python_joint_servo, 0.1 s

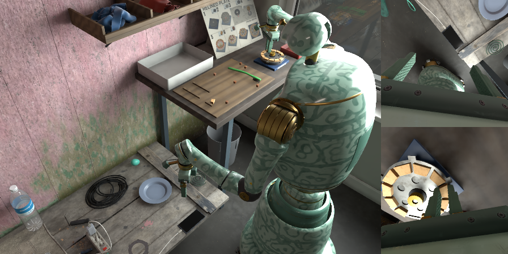R joints 78 64 -51 54 112 -119 -25, 522 -612 874, 0 0 -100, 78 -63 0, 15. L joints 14 6 4 102 54 -131 73, 422 292 630, 0 0 -100, 47 -88 0, 110. Torso joints 229. Base. Camera -139 991 1746, 46 -60 -66, -80 -61 0
right.servo_j([1.359, 1.117, -0.884, 0.948, 1.954, -2.084, -0.435])
right.gripper.move(0.015)
left.servo_j([0.246, 0.106, 0.066, 1.787, 0.938, -2.286, 1.277])
left.gripper.move(0.110)
torso.move(0.229)
base.move(0.000, 0.000, 0.000)

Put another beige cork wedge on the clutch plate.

right.servo_j([1.358, 1.116, -0.883, 0.942, 1.951, -2.082, -0.440])
right.gripper.move(0.029)
left.servo_j([0.246, 0.105, 0.066, 1.787, 0.938, -2.287, 1.278])
